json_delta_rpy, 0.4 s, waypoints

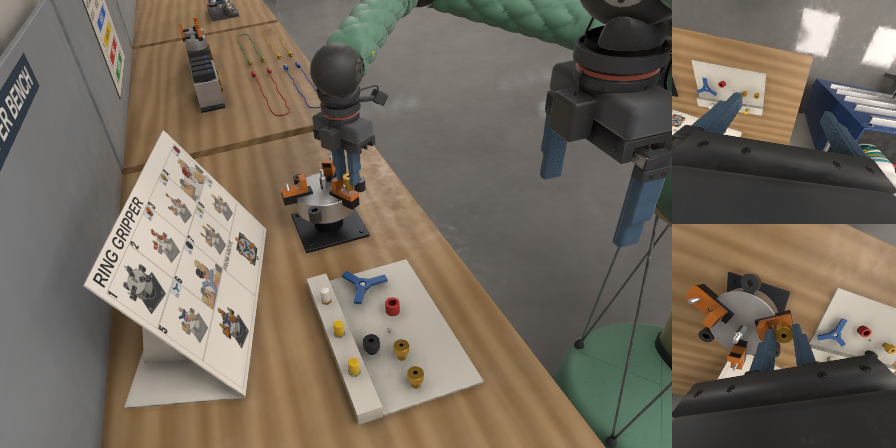R 794 -167 158, 0 0 -100, -54 84 0, 24. L 655 302 376, 0 0 -100, 0 100 0, 110. Camera 964 657 686, -13 -78 -61, -97 24 -10

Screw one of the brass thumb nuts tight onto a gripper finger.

{"right": {"position": {"x": -0.5, "y": 0.0, "z": -4.7}, "grip": 0.00}, "left": {"position": {"x": -0.1, "y": 0.0, "z": 0.1}, "rotation": {"roll": 0.0, "pitch": -0.1, "yaw": 0.0}}}
